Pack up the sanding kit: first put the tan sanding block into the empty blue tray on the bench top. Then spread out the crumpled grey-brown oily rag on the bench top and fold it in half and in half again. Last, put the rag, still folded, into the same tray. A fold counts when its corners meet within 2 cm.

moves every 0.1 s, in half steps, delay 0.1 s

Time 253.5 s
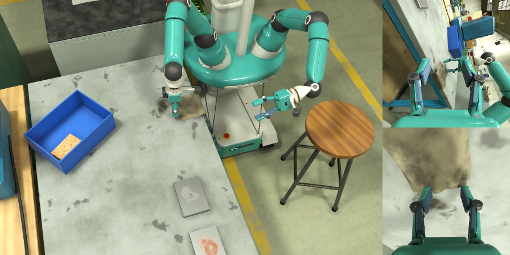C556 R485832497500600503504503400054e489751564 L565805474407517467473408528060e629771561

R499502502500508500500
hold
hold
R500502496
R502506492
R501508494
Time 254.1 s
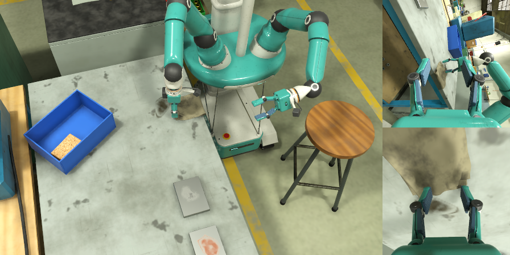C556 R485834496500600503499503400054e488752562 L565805474407517467473408528060e629771561

R501506498
hold
hold
R499498502
hold
hold
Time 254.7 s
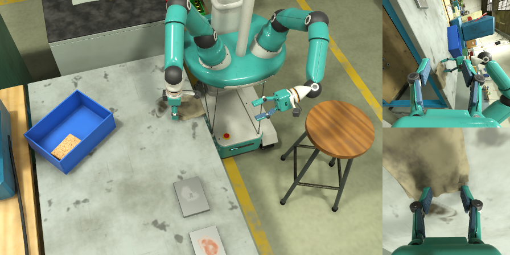C556 R485835496500600503499503400054e488752562 L565805474407517467473408528060e629771561

hold
hold
R500500500
R500502500
R499502502
R499502502
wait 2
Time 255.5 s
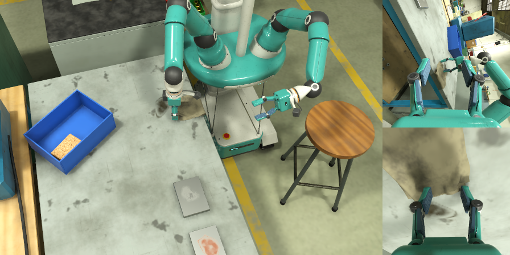C556 R485836496500600503499503400054e488752561 L565805474407517467473408528060e629771561

R499502502
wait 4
R501502503500500500505
R500502504
R499502506500500500508
R499500506
R500500504500500500504
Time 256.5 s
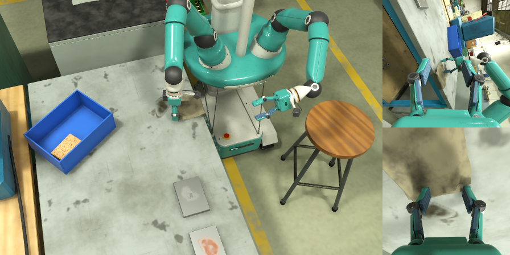C556 R485836496500600502499502400062e488752562 L565805474407517467473408528060e629771561

R500500504
R500500504
hold
hold
R499500502
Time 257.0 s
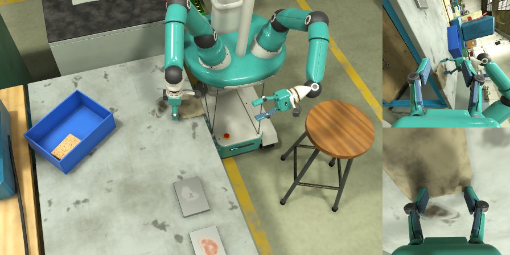C556 R485837497500600502499502400067e488752563 L565805474407517467473408528060e629771561

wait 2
R501500503
R503500504
R505500503
R507500503
R505500503
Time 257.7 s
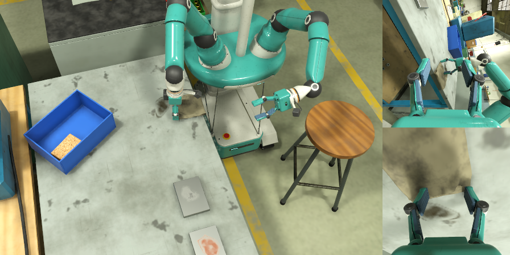C556 R486837498500600502499502400067e488752563 L565805474407517467473408528060e629771561

R504500502
R504500502
hold
hold
hold
R500494500
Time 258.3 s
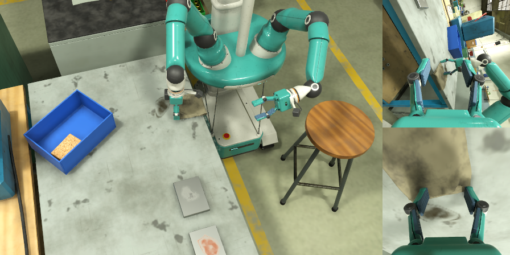C556 R486837498500600502499502400067e489751563 L565805474407517467473408528060e629771561

R500488500
R500480500
R502474501500498500494
R502466501502490501495
R502458501503478499492
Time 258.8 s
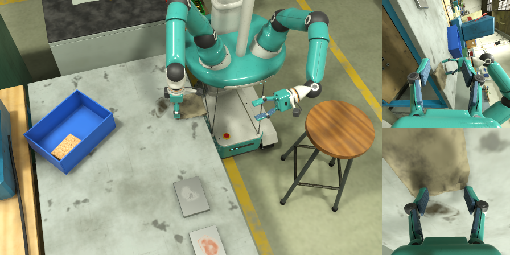C556 R487832498500600503501503400063e489751564 L565805474407517467473408528060e629771561

R506456501504472500500
R508462502504472500500
R504476502502482501500
hold
hold
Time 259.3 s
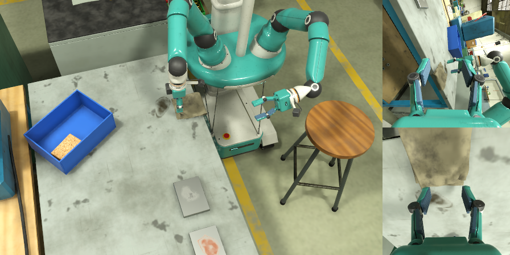C556 R488824498499600505521505402058e490750565 L565805474407517467473408528060e629771561

R500498500
hold
hold
hold
R509492504504494506500
R518488509507486512503
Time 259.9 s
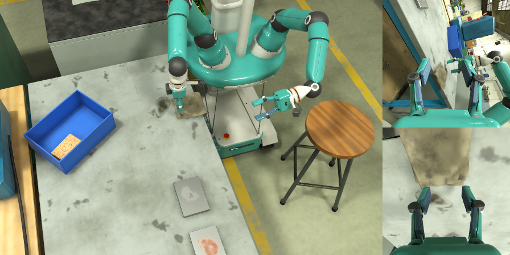C556 R488824498498600506522506403058e490750565 L565805474407517467473408528060e629771561

R526486510507480519503
R528484511509478524503
R532482513510476525496
R534484512511476523500
R532488511510476525500
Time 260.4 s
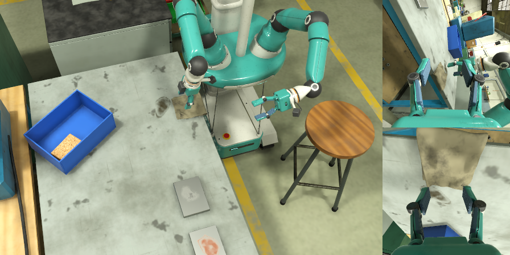C556 R496821501476596511538520410061e494749563 L565805474407517467473408528060e629771561

R530490512510476525494
R532492513510476525500
R532494513511474523500
R532496513511474523500
R533498514510476525500
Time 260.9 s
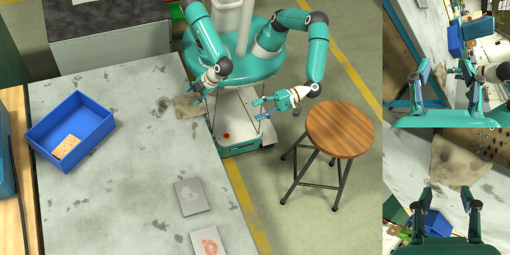C556 R505819504451587511552539424054e501749560 L565805474407517467473408528060e629771561

R534500516510476525500
R536504517510476525497
R536504517510476525500
R536504517510476525495
R534506516511476523506
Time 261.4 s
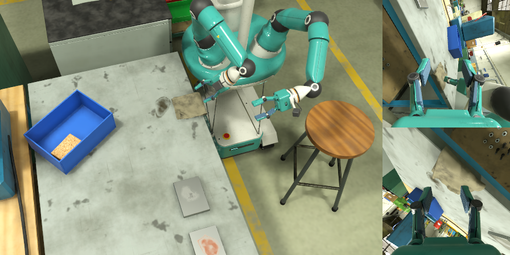C556 R515821509428569504556561443049e513750555 L565805474407517467473408528060e629771561

R532508517511476523500
R527512517510476525500
R524514516510476525500
R518512513510476525500
R512510512510476525497
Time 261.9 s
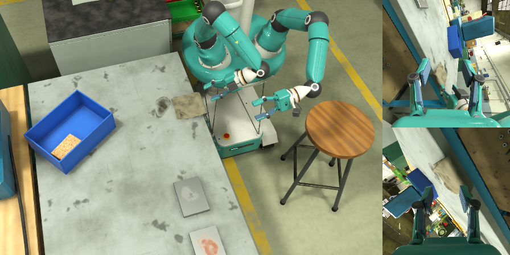C556 R522824512415552492551577461049e523752551 L565805474407517467473408528060e629771561

R506512510511476523500
R505514509511476523496
R504518511510476525500
R502520510510476525500
R500520509511476523500
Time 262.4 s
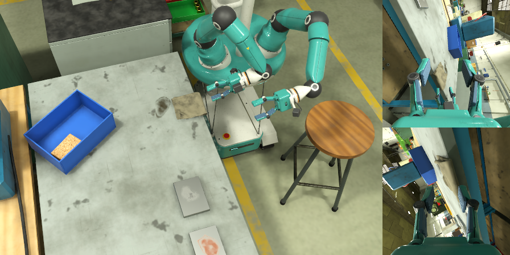C556 R524829515409532476537591480045e533755548 L565805474407517467473408528060e629771561

R501520507509474522497
R502518505509474524500
R498518504510476525500
R492518498511476523500
R482516491509478522500
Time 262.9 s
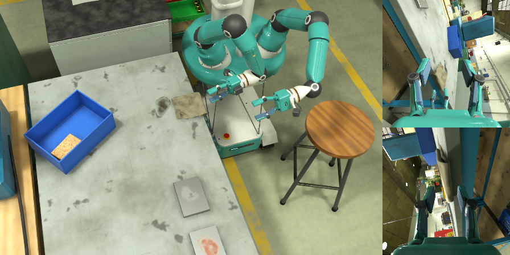C556 R523836516412513454516599498042e544763543 L565805474407517467473408528060e629771561

R470512484507484517500
R463508480504490511503
R466502484
R475498488500498500497
R487496494
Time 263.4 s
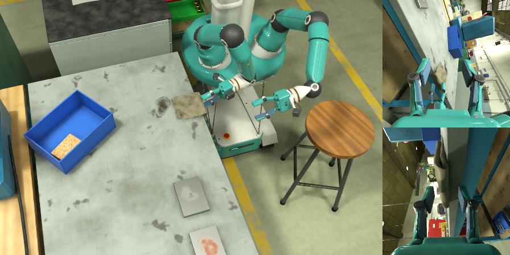C556 R516838511416507447507600502045e541767537 L565805474407517467473408528060e629771561

hold
hold
R499496502
hold
hold
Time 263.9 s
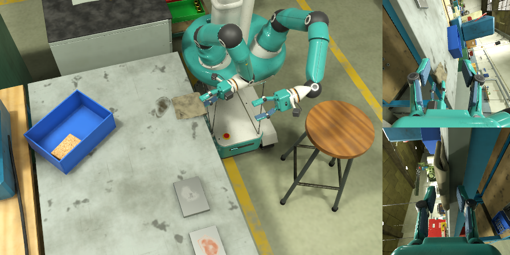C556 R515838511416507446507600502040e539767537 L565805474407517467473408528060e629771561

hold
R498498499500500500486
R496498498500500500473
R496498498
R498500499500500500465
R498500499
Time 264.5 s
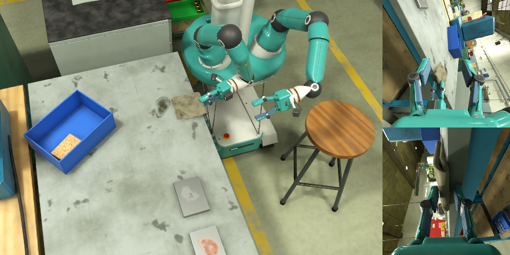C556 R514839510416507446507600502017e538767536 L565805474407517467473408528060e629771561

hold
R497498501
hold
hold
hold
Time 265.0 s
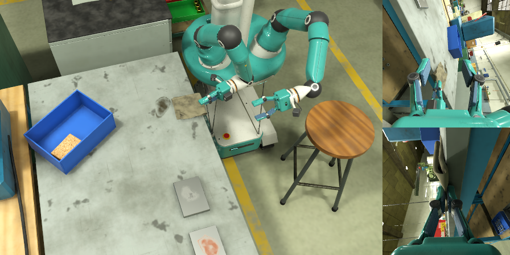C556 R514839510416507446507600502003e538767536 L565805474407517467473408528060e629771561

R502486501502500492500
R504476502505500485500
R504470502506500478500
R504466502506500474500
R499466502507500472500
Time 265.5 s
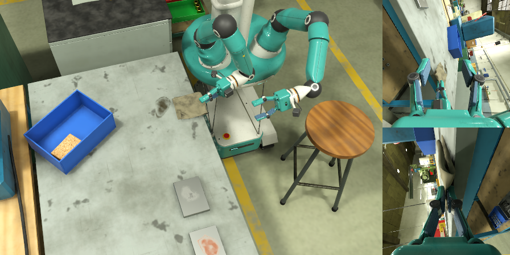C556 R515835510418520447520598506003e533760542 L565805474407517467473408528060e629771561

R497466501507500472500
R494468499507500472500
R492470498507500472500
R489468499507500472500
R487466500507500472500
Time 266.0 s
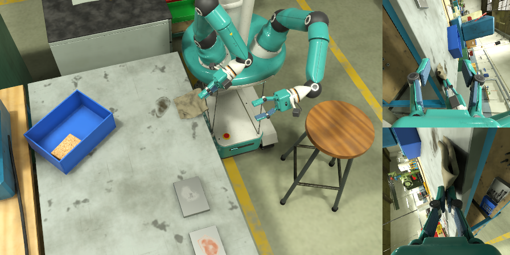C556 R513826510427547450547587513003e512746563 L565805474407517467473408528060e629771561

R486468498507500472500
R484470497507502470500
R484470497507502470500
R481468498507500472500
R477468498507500472500
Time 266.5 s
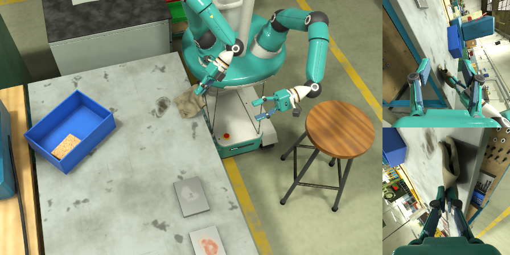C556 R509819509441566454567572518003e498744576 L565805474407517467473408528060e629771561

R473470496507500472500
R474474494505500476500
R476476495503500479500
R479480497503500484500
R486484498503500488500
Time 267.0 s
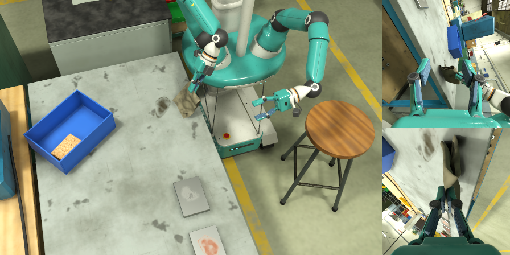C556 R502812507458580457582553521003e489745589 L565805474407517467473408528060e629771561

R492490498
hold
hold
hold
R501494503 L499494502
R499486502501500498500e499490502 L499486502e500490500
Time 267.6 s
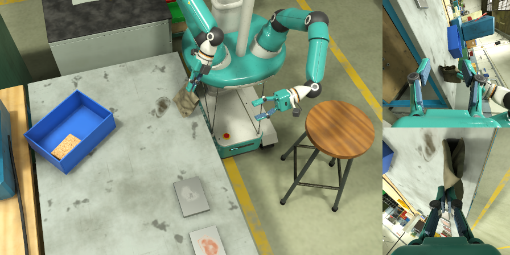C556 R501811507461582459584550522003e488745591 L565805474407517467473408528060e629771561

R499474502e500476500 L499474502e500478500
R500464500e500464500 L500462500e501466498
R502456501e500460500 L500454500e500460500
R500446500e499460502 L500446500e499456502
R499446502e498460504 L499446502e499456502
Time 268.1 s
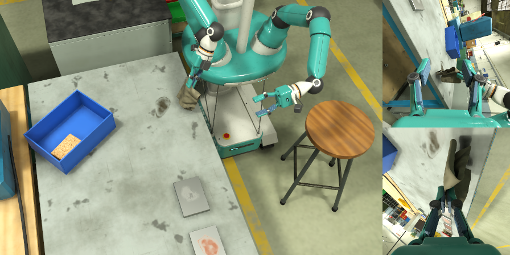C556 R501804507462583459584550522003e488738591 L565798474407517467473408528060e628764561

R499454502e499460502 L501452503e500458500
R499458502e500460500 L499458502e500460500
R500460500e500460500 L500462500e501462498
R500458500e500460500 L499460502e501462498
R499456502e500460500 L499456502e500460500
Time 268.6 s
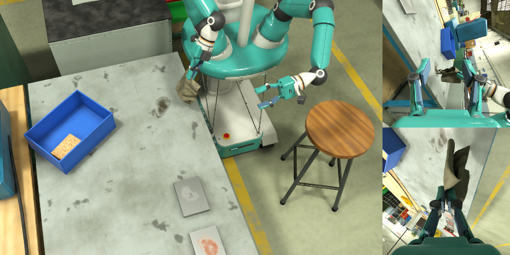C556 R501791507462583459584550522003e488727592 L565785474407517467473408528060e628752561

R499456502e499460502 L500454500e500460500
R499460502e500460500 L500458500e501462498
R500460500e500460500 L499460502e501462498
R500456500e500460500 L501456503e500460500
R501456503e500460500 L501456503e500460500
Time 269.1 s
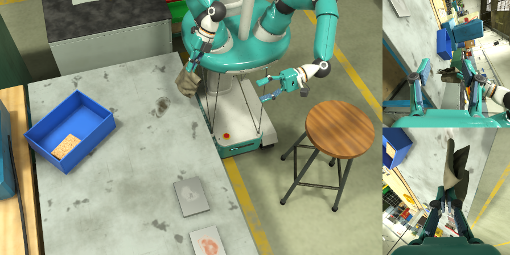C556 R501780507462583459584550522003e488716592 L565774474407517467473408528060e628741561

R501456503e500460500 L499456502e500460500
R499458502e500460500 L500458500e499462497
R500460500e500460500 L500460500e501462498
R500464500e501460498 L500464500e501464498
R499474502e502464496 L499474502e500468496
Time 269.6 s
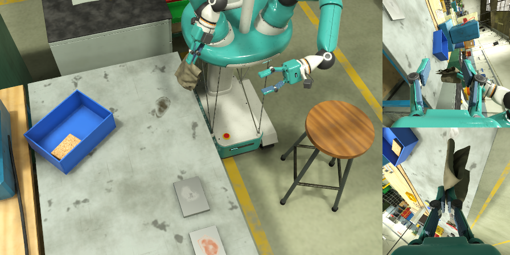C556 R501769507462583459584550522003e488705592 L565763474407517467473408528060e628730561

R499486502e501480498 L499486502
hold
hold
hold
hold
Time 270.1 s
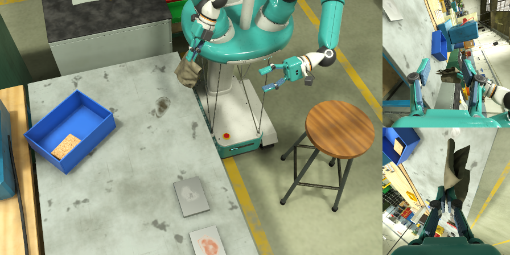C556 R501766507462583459584550522003e488700591 L565760474407517467473408528060e629726561

hold
R486496496501504494500
R472496489502506487500
R459498487502508481500
R452500488502510477500
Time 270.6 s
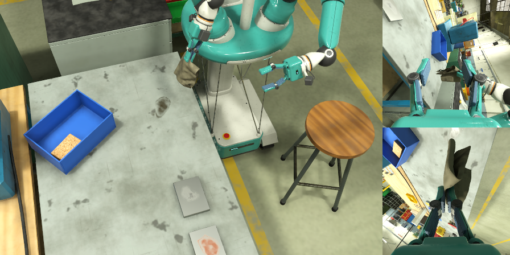C556 R498766506465585460587546520003e488700592 L565760474407517467473408528060e629726561

R449498487502510477500
R450498485502510477500
R450500483502512477500
R449502482501512479500
R449502482501512480500
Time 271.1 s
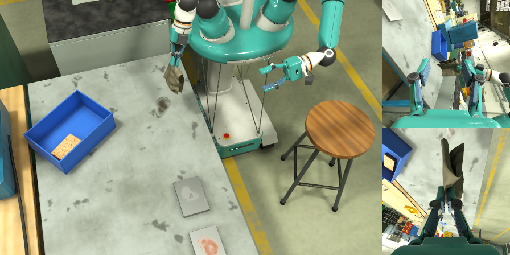C556 R484767501481592466596524512003e490699591 L565760474407517467473408528060e629726561

R450500485501512480500
R447498486500514482500
R443498484499514484500
R443500484499514484500
R445500485501514483500
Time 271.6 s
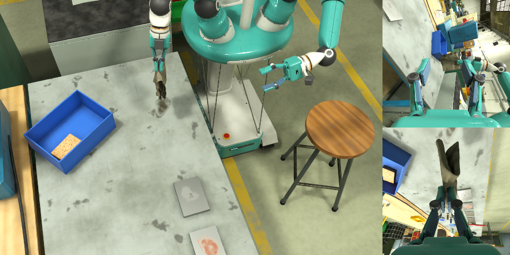C556 R469768496495594468600506500003e489700584 L565760474407517467473408528060e629726561

R447500486500514482500
R448500488499514484500
R451502488499516488500
R450502485499516493500
R448504484498516495500
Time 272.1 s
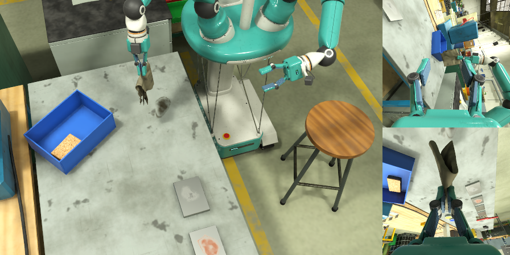C556 R455769492505595468599490486003e485704574 L565760474407517467473408528060e629726561

R449506487500516496500
R452506488499514497500
R459504489498512499500
R469502492498510499500
R476498495500508500500
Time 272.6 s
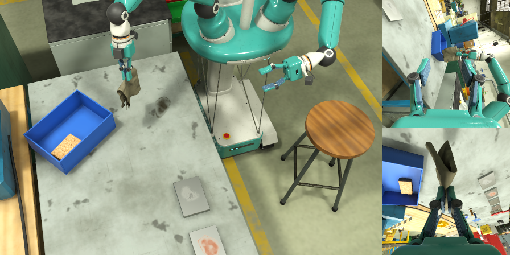C556 R442772488504594467595486473003e479709567 L565760474407517467473408528060e629726561

R487498498500504500500
hold
R499496502
hold
hold
